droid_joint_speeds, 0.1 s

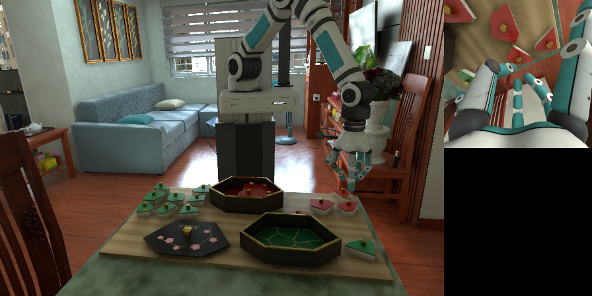R joints -34 43 101 0 36 -55, 508 300 132, 0 -1 -100, 1 100 -1, 21, tips 0 -18 146, 111 -36 131, 11 15 147, -11 15 147, -113 -37 129. Torso joints 719. Base. Camera 1360 -49 514, -95 -5 -31, -3 100 -5

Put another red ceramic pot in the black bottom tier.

[-0.02, 0.02, -0.04, 0.00, 0.02, 0.02, 0.87, 0.000, 0.000, 0.000, 0.000, 0.000, 0.000, 0.000, 0.000, 0.000, 0.000, 0.000, 0.000, 0.000, 0.000, 0.000, 0.000, 0.000, 0.000, 0.00]
